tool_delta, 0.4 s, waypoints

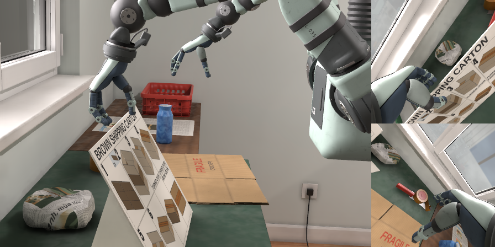R 24 201 1585, 0 100 0, -100 0 7, 81, tips 13 -10 103, 18 89 104, 3 89 105, -11 90 102. L -125 229 1095, 40 91 -4, 91 -41 -9, 40, tips 13 -13 104, 18 -66 105, 4 -66 105, -10 -66 102. Base. Camera 1274, 1 22 98, 100 -4 0

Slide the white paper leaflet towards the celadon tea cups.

R500500500 L499497536500500499501t500500500i500500500m500500500r500500500 B500500500
